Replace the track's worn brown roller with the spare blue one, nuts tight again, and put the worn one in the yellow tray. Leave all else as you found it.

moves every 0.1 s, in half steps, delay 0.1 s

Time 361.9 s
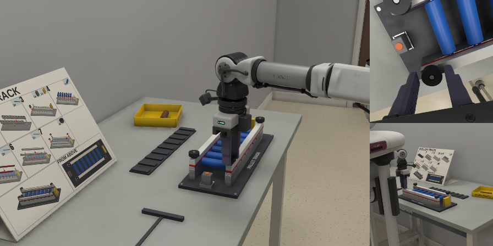C519 R528611503501600500532500595037e600552447

R499500502500372500500e499496502
R499500502500372500500e498504499
R499500502500374500500
R500500500500374500500e499498502
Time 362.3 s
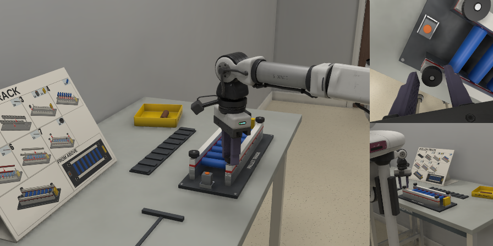C519 R528612503501600501447500585037e600552448

R500498500498372499500e499498502
R500500500500372500500e497512497
R500500500500372500500e498504499
R502500501500380500482
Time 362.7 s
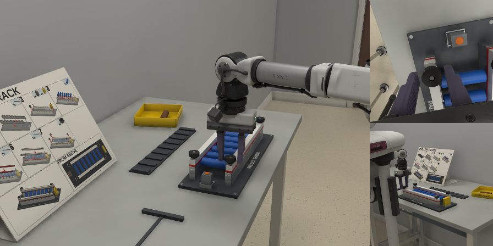C519 R528611503500600501401500512037e599553447

R502500501500420500500
R501500498500464500500
R500502500500490500500
hold
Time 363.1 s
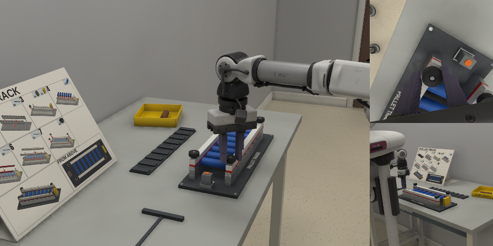C519 R528611503499600501406500465026e600550448

hold
R502500501501502498492
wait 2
R502500501501550498500
R502500501501598498500e491538489
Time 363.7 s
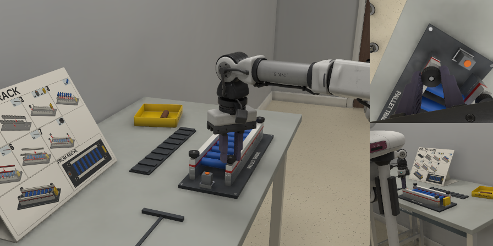C519 R528611503499600501406499466026e600551448

R502500501499626498500
R502500501499628498500
R502502501498628499500
R502502501501628498500
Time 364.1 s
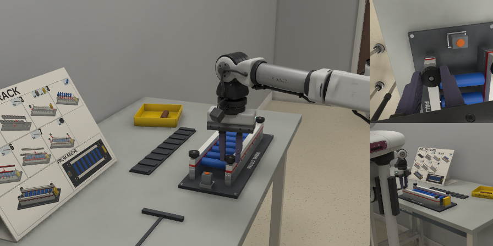C519 R528611503500600500412500548026e598559446

R502502499501630498500e489542495
R502502499501630498500
R502502499498630499500
R502502499498628499500e499512498
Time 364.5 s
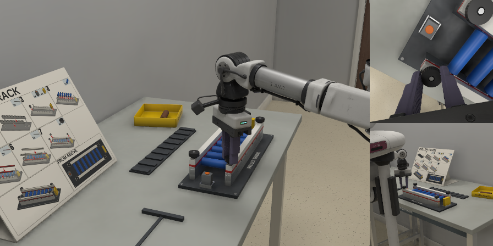C519 R528611503500600500482500598026e596566445

R504502499498628499500e502500499
R504502499498630499500
R502502499498630499500e501506498
R503500497498630499500e502494501
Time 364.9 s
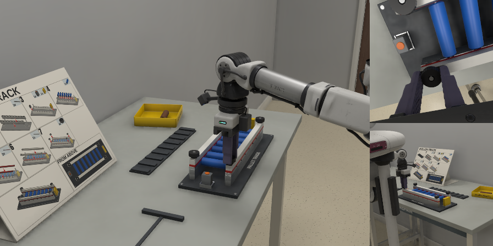C519 R528612503500600500565500576026e596567445

R503500497498628499500
R503500497498628499500
R502500499498628499500e502492501
R502500499498630499500
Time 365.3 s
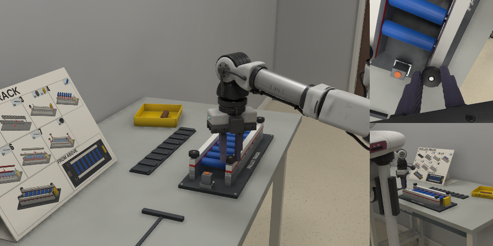C519 R528612503500600500600500498026e596568445

R501502498498630499500e501504498
R501502496500630500500e502494501
R501502498500628500500
R501502498500628500500e501506498
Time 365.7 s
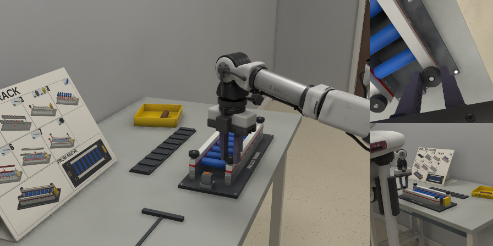C519 R528612503500600500561500421026e596567445

R501502498500628500500e502494501
R501502498500622500514e504486501
R501502498500582500511
R501502498500540500500
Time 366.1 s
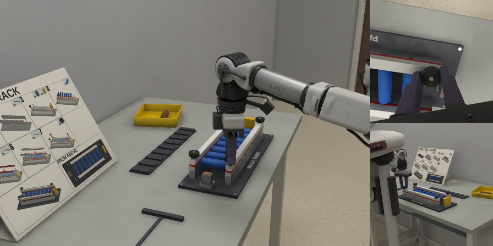C519 R528612503500600501490501400026e596566445

hold
hold
hold
hold
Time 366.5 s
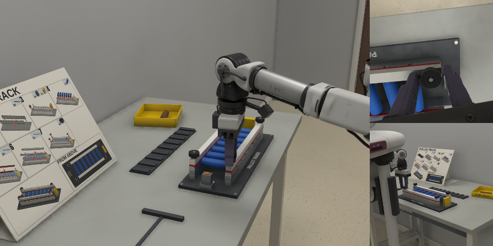C519 R528612503500600501473501404037e596567445

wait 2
R500498500500452500500
R500498500500402500500
R500500500500374500500
R498502499500372500500
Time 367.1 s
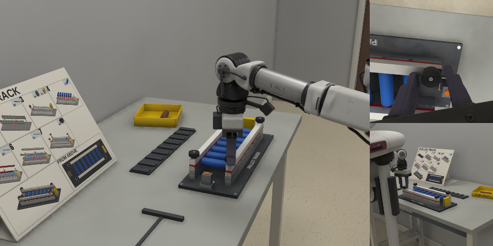C519 R528612503500600500515500401037e597563445

R500502500500372500500
R500500500500374500500
R500498500500374500500
R500498500500372500500
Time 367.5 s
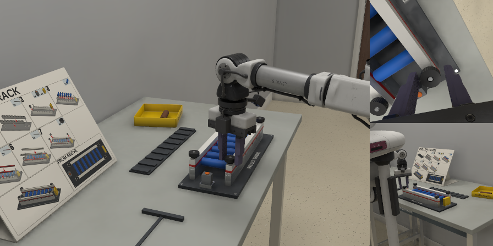C519 R528612503500600500586500449037e599555447

R501500498500372500500e505480506
R500500500500374500500e503488503
R500500500500374500500e500498500
R500500500500372500500e498504499
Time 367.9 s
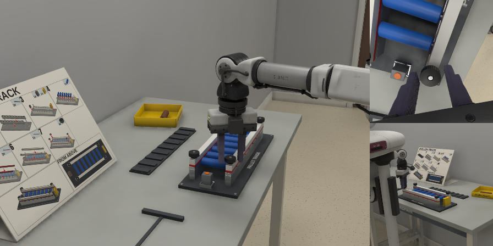C519 R528612503500600499594500535037e600552448

R500500500500372500500
R500502500500374500500e501504498
R500500500500374500500
R500502500500372500500e499508498
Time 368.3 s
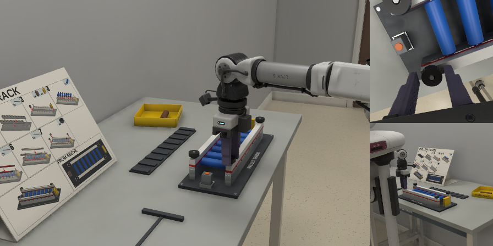C519 R528612503501600500532500595037e600552448

R501500498500372500500e499498502
R500500500500374500500e499508498
R500498500500374500500e500500500
R500500500500372500500e499498502
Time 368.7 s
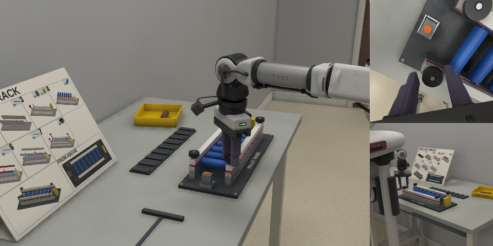C519 R528612503501600500447500585037e600552448

R500500500498372499500e498502499
R500500500498372499500e498502499
R499500502500374500500e496508499
R500500500500380500463
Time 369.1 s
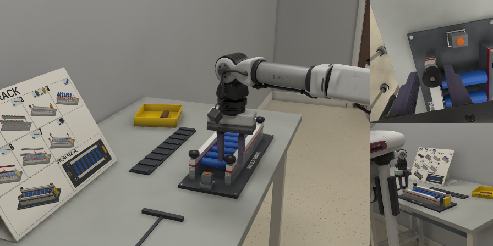C519 R528612503500600500401500512037e599553448

R500500500500420500500e503490503
R500498500500462500500
hold
R500500500
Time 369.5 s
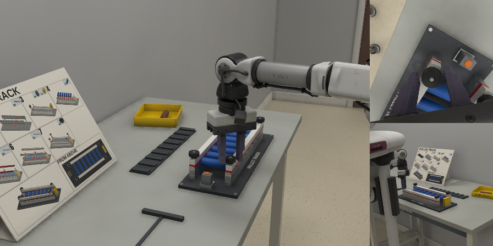C519 R528612503500600501406500465027e600551448

hold
hold
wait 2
R500500500500550500500
R500500500500598500500
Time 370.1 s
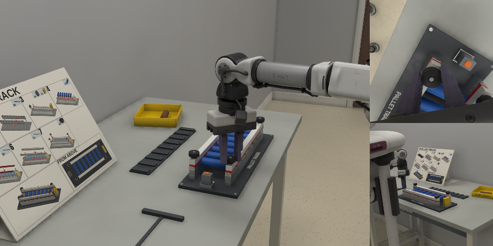C519 R528612503500600501403500475027e600552448

R500500500500626500500
R502500501500626500500
R502500501500628500500e490544491
R502500501500628500500
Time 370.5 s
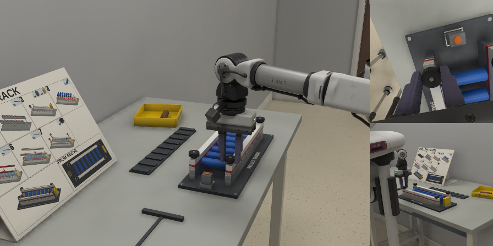C519 R528612503500600500419500558027e598560446

R502500501500628500500
R504500501500628500500
R504500499500628500500
R504500499500628500500e501510498
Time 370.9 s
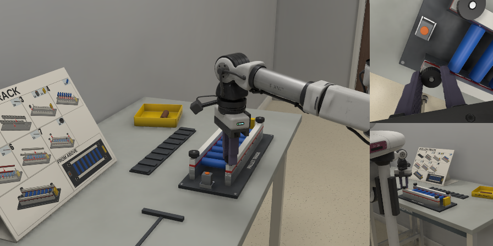C519 R528612503500600500483500599027e596565445

R504500499500628500500e502496501
R505500497500628500500
R503500497500628500500e500504500
R503500497498628499500e502496501
